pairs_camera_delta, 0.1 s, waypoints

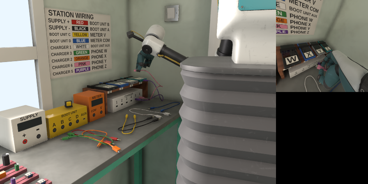R -3 -97 1120, -28 91 30, -4 -33 94, 2, tips 19 34 106, 19 57 108, 6 45 63, -10 43 56, -22 42 51. Base. Camera 361, 0 -97 -23

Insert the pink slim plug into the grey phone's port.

position x=+36 y=-12 z=+42 rotation rx=-0.1 ry=+15.7 rz=+3.2 grip=-1 thumb thumb_x=+1 thumb_y=+7 thumb_z=-4 index index_x=+1 index_y=-8 index_z=-5 middle middle_x=+0 middle_y=+0 middle_z=+0 ring ring_x=+0 ring_y=+0 ring_z=+0 little little_x=+1 little_y=-1 little_z=+2 | base forward=+0 left=+0 turn_left=+0.0
